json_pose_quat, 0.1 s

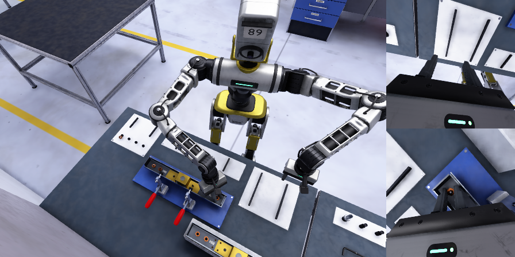R 535 -26 61, 29 29 -91, 72 -70 0, 16. L 434 261 173, 0 0 -100, -25 -97 0, 61. Base. Camera 855 -2 1067, -54 -18 -82, -25 97 -5
{"right": {"position": [0.535, -0.026, 0.061], "rotation": [0.082, -0.901, -0.380, -0.194], "gripper": 0.016}, "left": {"position": [0.434, 0.261, 0.173], "rotation": [0.002, -0.992, 0.125, 0.001], "gripper": 0.061}, "base": [0.000, 0.000, 0.000]}

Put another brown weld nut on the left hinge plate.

{"right": {"position": [0.535, -0.026, 0.062], "gripper": 0.030}}
